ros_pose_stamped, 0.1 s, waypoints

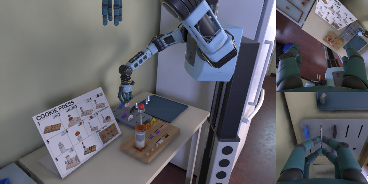R 442 -294 95, 1 0 -100, -81 59 -1, 0, tips 19 -7 130, 19 5 130, -19 5 130, -19 -5 130. L 449 193 669, 0 0 -100, 0 -100 0, 112, tips 19 66 131, 19 -66 131, -19 -66 131, -19 66 131. Base. Camera 350 978 745, 1 -91 -41, -100 -2 2
right_pose: {position: {x: 0.4417, y: -0.2939, z: 0.0955}, orientation: {x: -0.455, y: 0.890, z: -0.003, w: 0.002}}
right_gripper: {position: 0.0000}
right_thumb: {thumb_x: 0.0188, thumb_y: -0.0073, thumb_z: 0.1296}
right_index: {index_x: 0.0186, index_y: 0.0054, index_z: 0.1305}
right_middle: {middle_x: -0.0186, middle_y: 0.0048, middle_z: 0.1301}
right_ring: {ring_x: -0.0186, ring_y: -0.0050, ring_z: 0.1298}
left_pose: {position: {x: 0.4492, y: 0.1933, z: 0.6688}, orientation: {x: 1.000, y: 0.001, z: -0.001, w: 0.000}}
left_gripper: {position: 0.1117}
left_thumb: {thumb_x: 0.0186, thumb_y: 0.0661, thumb_z: 0.1310}
left_index: {index_x: 0.0186, index_y: -0.0661, index_z: 0.1310}
left_middle: {middle_x: -0.0186, middle_y: -0.0661, middle_z: 0.1310}
left_ring: {ring_x: -0.0186, ring_y: 0.0661, ring_z: 0.1310}
base: {forward: 0.0000, left: 0.0000, turn_left: 0.000}

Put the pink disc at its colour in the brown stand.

right_pose: {position: {x: 0.4111, y: -0.2644, z: 0.1355}, orientation: {x: -0.455, y: 0.890, z: 0.000, w: 0.001}}
right_thumb: {thumb_x: 0.0187, thumb_y: 0.0111, thumb_z: 0.1190}
right_index: {index_x: 0.0186, index_y: -0.0234, index_z: 0.1106}
right_middle: {middle_x: -0.0186, middle_y: -0.0235, middle_z: 0.1102}
right_ring: {ring_x: -0.0186, ring_y: 0.0231, ring_z: 0.1104}
left_pose: {position: {x: 0.4485, y: 0.1939, z: 0.6690}, orientation: {x: 1.000, y: 0.001, z: 0.000, w: 0.000}}
base: {forward: 0.0001, left: 0.0000, turn_left: 0.000}
